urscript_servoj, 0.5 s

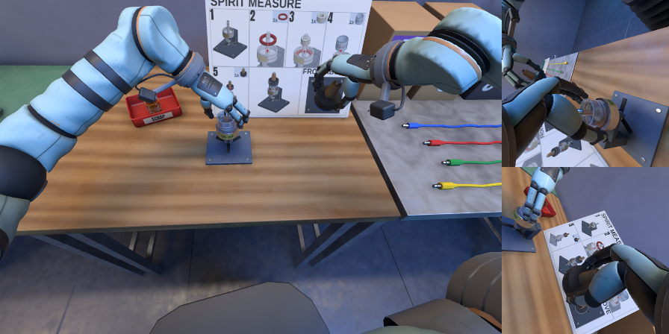R joints 116 106 -101 137 -129 50 -147, 462 -270 188, 28 -3 -96, 88 39 25, 44, tips 12 10 104, 18 66 105, 4 67 106. L joints 81 24 -45 76 -112 95 82, 513 -67 118, 23 -17 -96, 57 82 -1, 61, tips 13 -2 105, 18 -76 106, 4 -76 105. Torso joints 222. Base. Camera 148 -21 455, 55 -17 -82, -24 -97 4
servoj([2.0245, 1.8436, -1.7573, 2.3897, -2.2467, 0.8713, -2.5583]) # right
rq_move(116) # right
set_thumb([0.012, 0.010, 0.104]) # right
set_index([0.018, 0.066, 0.105]) # right
set_middle([0.004, 0.067, 0.106]) # right
servoj([1.4206, 0.4219, -0.7871, 1.3207, -1.9596, 1.6637, 1.4386]) # left
rq_move(61) # left
set_thumb([0.013, -0.002, 0.105]) # left
set_index([0.018, -0.076, 0.106]) # left
set_middle([0.004, -0.076, 0.105]) # left
set_torso([0.222])
set_base([0.000, 0.000, 0.0000])

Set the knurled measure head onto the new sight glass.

servoj([2.0245, 1.8321, -1.7547, 2.3881, -2.2541, 0.8771, -2.5479]) # right
rq_move(163) # right
set_thumb([0.015, 0.043, 0.096]) # right
set_index([0.017, 0.046, 0.101]) # right
set_middle([0.005, 0.054, 0.103]) # right
servoj([1.4919, 0.4989, -0.7542, 1.3516, -1.9349, 1.7264, 1.4819]) # left
rq_move(59) # left
set_thumb([0.013, -0.001, 0.105]) # left
set_index([0.018, -0.077, 0.106]) # left
set_middle([0.004, -0.076, 0.106]) # left
set_base([0.000, 0.000, 0.0004])
